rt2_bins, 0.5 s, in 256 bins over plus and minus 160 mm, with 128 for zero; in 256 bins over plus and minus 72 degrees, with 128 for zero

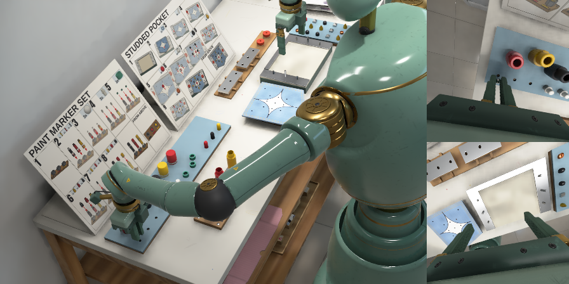R 466 -242 143, 0 0 -100, 0 -100 0, 110. L 462 559 44, 0 0 -100, 17 -98 0, 10. Base. Camera -441 1212 1379, 48 -54 -69, -81 -58 -11

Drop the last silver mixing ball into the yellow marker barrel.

0 128 128 128 128 128 128 0 125 117 191 128 128 128 254 128 128 128
